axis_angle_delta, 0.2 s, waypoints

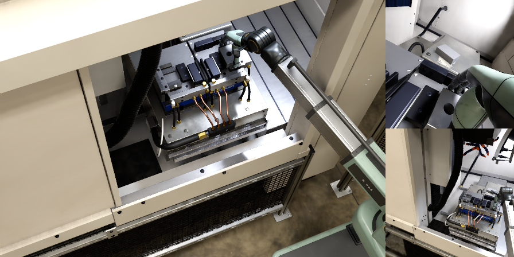R 305 -786 31, 17 0 -98, 0 -100 0, 89, tips 15 -5 124, 24 98 125, 6 99 125, -10 40 66. Camera 921 279 1757, -19 -43 -88, -93 38 2

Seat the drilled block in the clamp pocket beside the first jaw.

position: 0.0 0.0 0.0; gripper: 7.6; thumb: 0.0 0.7 0.0; index: 0.0 -0.7 0.0; middle: 0.0 -0.7 0.0; ring: 0.0 0.0 0.0
